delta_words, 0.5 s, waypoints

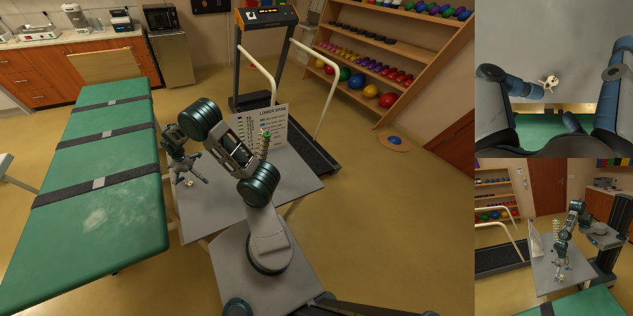R -278 749 470, 0 100 0, -39 0 -92, 48, tips 0 -33 128, 124 0 138, 0 34 128, -124 0 138. Base. Head -22 52. Camera 855, 0 78 62, 100 0 0

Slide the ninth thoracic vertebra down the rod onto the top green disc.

R left 2 down 28 tipaway 0 open 1t500500500i500500500m500500500r500500500 B500500500
